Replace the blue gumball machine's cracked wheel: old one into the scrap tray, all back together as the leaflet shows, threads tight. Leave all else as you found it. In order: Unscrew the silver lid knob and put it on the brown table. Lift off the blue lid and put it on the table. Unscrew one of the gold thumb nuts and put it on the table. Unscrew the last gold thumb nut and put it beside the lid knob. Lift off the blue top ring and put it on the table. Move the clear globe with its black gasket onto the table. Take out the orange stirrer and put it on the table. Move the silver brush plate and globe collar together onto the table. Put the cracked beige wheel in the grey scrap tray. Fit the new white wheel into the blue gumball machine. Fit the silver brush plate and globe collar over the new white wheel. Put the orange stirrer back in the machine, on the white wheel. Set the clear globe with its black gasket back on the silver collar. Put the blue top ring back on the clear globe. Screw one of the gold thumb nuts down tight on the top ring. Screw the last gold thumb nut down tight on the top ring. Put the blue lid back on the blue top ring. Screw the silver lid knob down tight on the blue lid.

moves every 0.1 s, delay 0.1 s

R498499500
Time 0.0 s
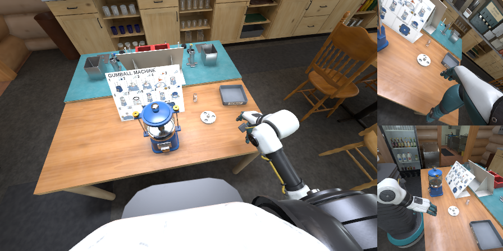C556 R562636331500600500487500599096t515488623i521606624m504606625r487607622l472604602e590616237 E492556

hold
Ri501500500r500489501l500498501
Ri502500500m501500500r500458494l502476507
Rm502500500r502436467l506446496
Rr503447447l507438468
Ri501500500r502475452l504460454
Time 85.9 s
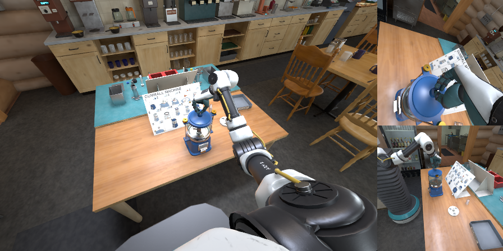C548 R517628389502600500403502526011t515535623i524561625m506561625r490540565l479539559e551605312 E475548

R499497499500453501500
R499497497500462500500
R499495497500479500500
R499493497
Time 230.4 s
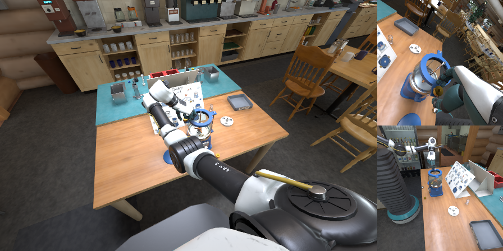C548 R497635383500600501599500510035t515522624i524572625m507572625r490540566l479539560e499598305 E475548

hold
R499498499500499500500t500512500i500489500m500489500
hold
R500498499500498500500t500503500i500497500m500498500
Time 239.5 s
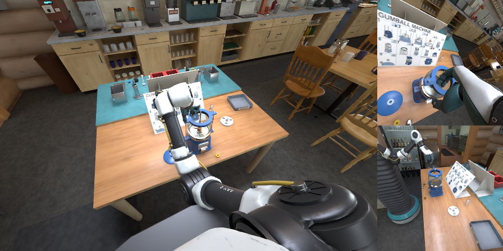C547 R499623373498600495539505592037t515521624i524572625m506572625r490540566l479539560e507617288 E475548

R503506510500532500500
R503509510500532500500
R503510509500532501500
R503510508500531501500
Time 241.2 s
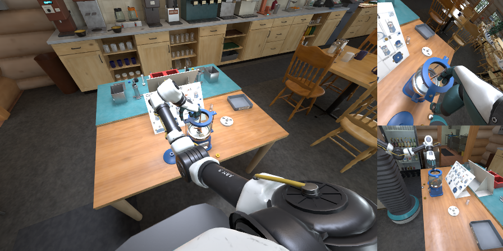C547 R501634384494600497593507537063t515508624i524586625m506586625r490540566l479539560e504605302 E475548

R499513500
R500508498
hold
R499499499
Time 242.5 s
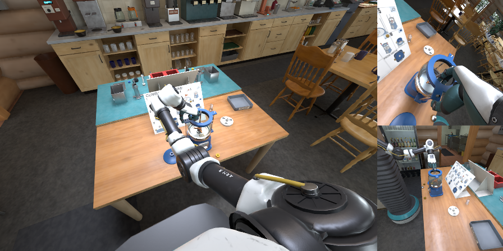C547 R500640385494600498593507537047t515516624i524578625m506578625r490540565l479539559e505606301 E475548

Rr500500497l501500497
Rt503532491i499482497m499484496r500500497
Rl501501498
R500494499500501500500r500500497l500500498
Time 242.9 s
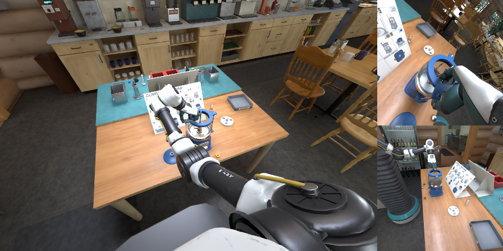C548 R500640385494600498593507537044t515517624i523577625m506577624r491540562l479539555e505606301 E475548

R499488499t503533490l500500498
R499483499500500500500
R499480499r499501497l500501498
R500475499
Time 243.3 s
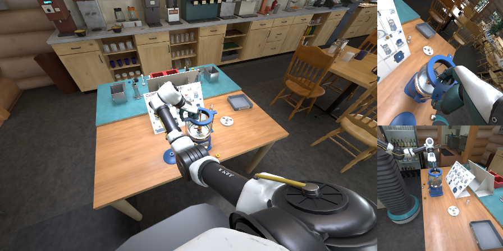C548 R500636385493600497593507536044t515518624i524576625m506577625r491540559l479539553e504605302 E475548

R500469498
R500468498
R500471497t502532491r500501499l500501499
R500479498
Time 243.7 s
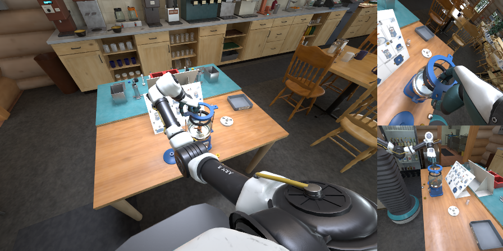C548 R500626384493600497593507536044t515518624i524577626m506577625r490541557l479540552e503603304 E475548

hold
hold
Rr500502499
hold
R501497498500499500500
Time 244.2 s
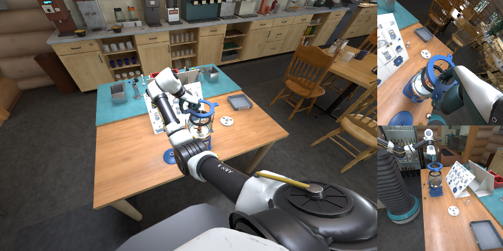C548 R500623384493600497593507536044t514518624i524577626m506577625r490542556l478541551e503601305 E475548

R508493500500496500500
R518488503501492499500
R532484507501486499500
R542483510501481499500
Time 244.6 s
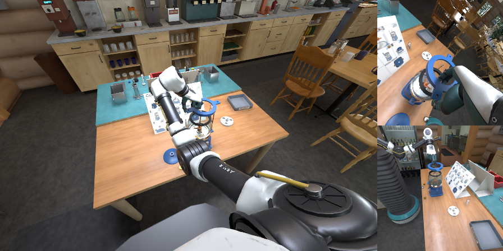C548 R505620386494600497590507543044t514518624i524577626m506577625r490543556l478541551e505602305 E475548

R552485511501478499500
R556490511501477499500
R559495511501477499500
R558499511501476499500
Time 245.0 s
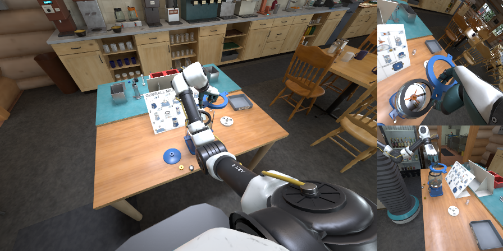C548 R525616390495600496574507567044t514518624i524577626m506577625r490543556l478541551e520607308 E475548

R555506510501475499500
R552515510501474499500
R545527509501473499500
R539538508501473499500
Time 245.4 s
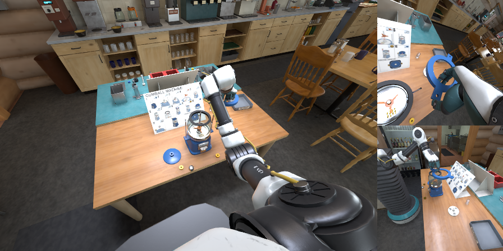C548 R546621395498600495547506588044t514518624i524577626m506577625r490543556l478541551e546610307 E475548

R530547506501474500500
R522552504501476500500
R516554502502477501500
R514556501502477500500
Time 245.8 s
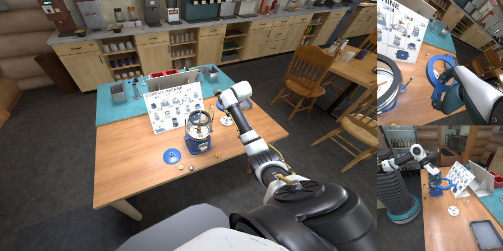C548 R557639397500600494514506599044t514518624i524577626m506577625r490543556l478541551e565611300 E475548

R513554501502478500500
R512550501501480500500
R510540501501484500500
R507528501502488500500
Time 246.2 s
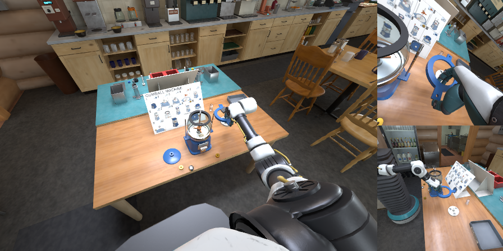C548 R563660398501600495485505599044t514518624i524577626m506577625r490543556l478541551e570612296 E475548

R502514500
R500505498501498500500
R499499498t504532491i498482496
hold
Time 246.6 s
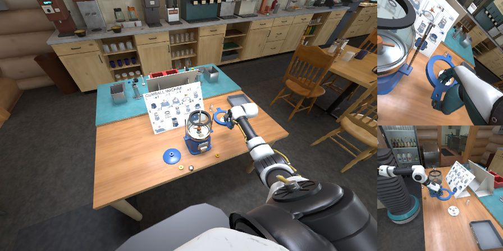C548 R564666399502600496477504597044t514518624i524577626m506577625r490543556l478541551e569611297 E475548

hold
R499498499501500501500
hold
R500503498e501503501
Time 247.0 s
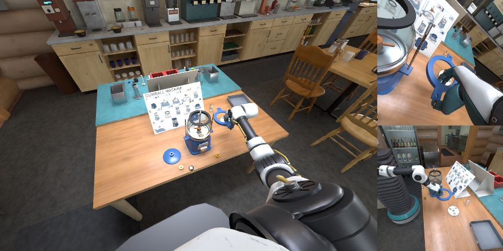C548 R564667399501600496477504597044t515518624i523577625m506577625r490543556l478541551e569611297 E475548

R500509497e501509501
R500517497500500500500e500517501
R499523498e499522502
R499525499e499524502
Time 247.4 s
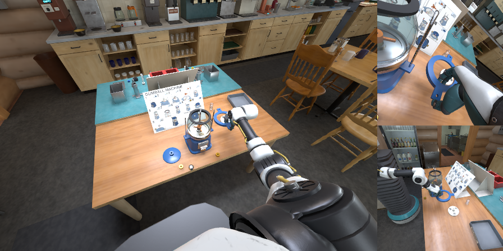C548 R565668398501600496477504597044t515518624i523577625m506577625r490543556l478541551e569611297 E475548

R499523499e500523502
R500519499e501522501
R500517499e502521501
R500517498e502521501
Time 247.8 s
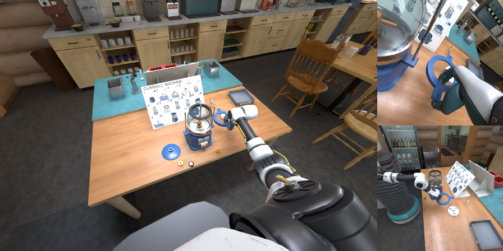C548 R565669397501600496477504597044t515518624i523577625m506577625r490543556l478541551e569611296 E475548

R499518498e502521501
R499518499e502521501
R499518499e502522502
R500516499e503522501
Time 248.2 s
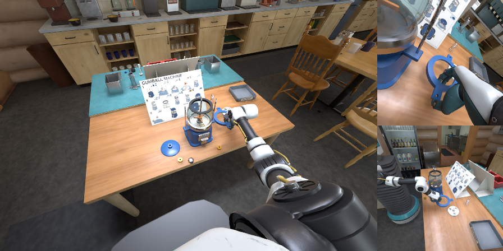C549 R565669396501600496477504597044t515518624i523577625m506577625r490543556l478541551e570611295 E475548

R500516499e504521501
R499514499e505521501
R499508499e505518501
hold
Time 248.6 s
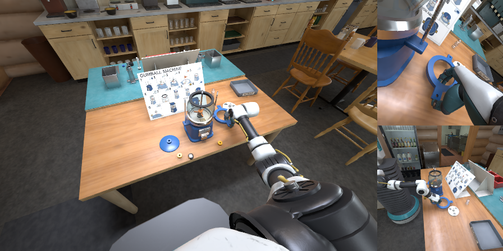C550 R566667394501600496477504597044t515518624i523577625m506577625r490543556l478541551e572610293 E475548

hold
hold
hold
hold
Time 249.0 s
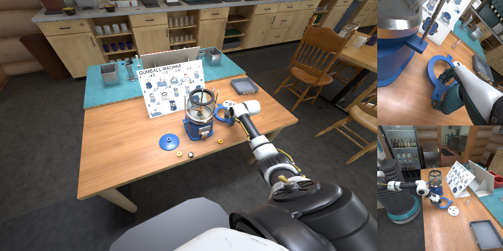C550 R567665394501600496477504597044t515518624i523577625m506577625r490543556l478541551e574611292 E475548

R499505499
R499511499
R499515499
R499513500
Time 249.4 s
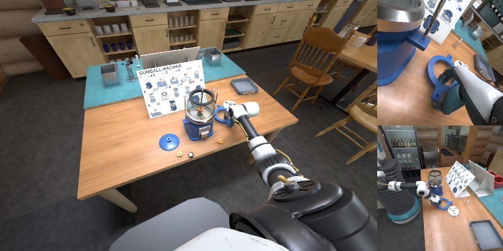C550 R567668394501600496477504597044t515518624i523577625m506577625r490543556l478541551e573611292 E475548

R499508499
hold
hold
hold
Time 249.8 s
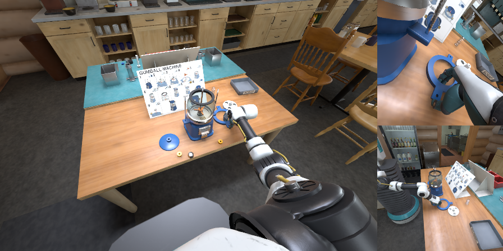C550 R566672394501600496477504597044t515518624i523577625m506577625r490543556l478541551e571612293 E475548

hold
hold
R501498498
hold
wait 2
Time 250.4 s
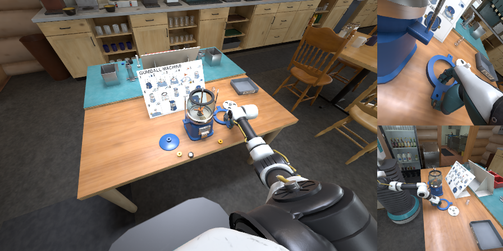C550 R567672394501600496477504597044t515517624i523577626m506577625r490543556l478541551e571612293 E475548

Rt501524495i499486498m500488497
Rt500508499i500495499m500496499
Rt500499500i500501500m500501500
R500497499t500497500i500503500m500503500
R500489499t500496500i500505500m500505500
R500478498t500487500i500513500m500513500r500498504l500500503
R498467497t500489500i500509500m500510500l500499503
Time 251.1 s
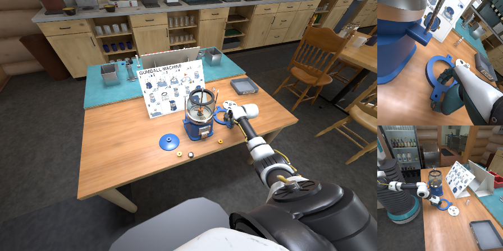C550 R567670394501600497477504597052t515513624i524581626m506581625r490543556l478541551e571612293 E475548

R495460496501500500500t500493500i500505500m500505500r500498507l501498506
R491452494503500501500t501500500r500500504l500499504
R488448492504499501500r500500503l500500503
R486443491505499502500r500500502l500500502
